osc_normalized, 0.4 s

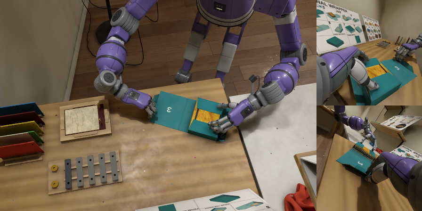R 550 -105 841, -1 38 -93, -3 93 38, 2, tips 15 39 125, 21 56 125, 4 55 126, -13 54 122. L 483 151 876, 6 -71 -70, -99 7 -15, 80, tips 17 0 124, 21 -95 125, 4 -95 125, -11 -98 121. Base. Camera 1033 138 1902, -43 -18 -88, -40 92 0

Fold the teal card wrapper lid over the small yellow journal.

[0.008, -0.003, 0.019, 0.028, 0.003, 0.001, 1.00, 0.000, 0.041, -0.015, 0.000, -0.014, -0.004, -0.001, -0.015, -0.007, 0.000, -0.022, 0.001, 0.000, 0.000, 0.000, 0.000, 0.000, 0.000, -0.70, 0.000, 0.000, 0.000, 0.000, 0.000, 0.000, 0.000, 0.000, 0.000, 0.000, 0.000, 0.000, 0.000, 0.000, 0.000]
